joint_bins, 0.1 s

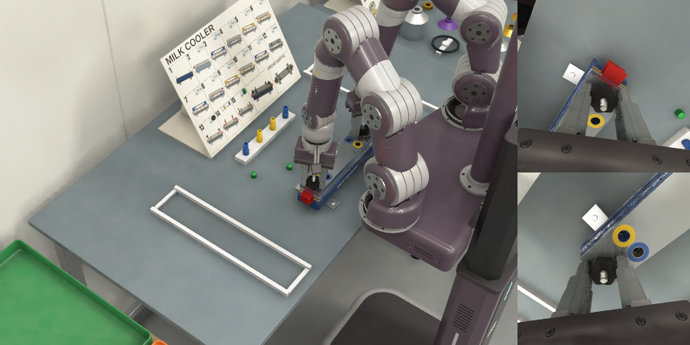R joints -17 8 38 122 -1 11 51, 299 -118 82, 0 0 -100, 54 84 0, 33. L joints -18 16 27 129 -1 8 -48, 299 113 83, 0 0 -100, 92 39 0, 33. Torso joints 751. Base. Camera -336 1187 1445, 41 -55 -73, -80 -60 0

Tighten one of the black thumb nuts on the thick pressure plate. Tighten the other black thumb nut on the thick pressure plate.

128 128 128 128 128 128 170 58 128 129 127 129 128 128 86 60 128 128 128 128
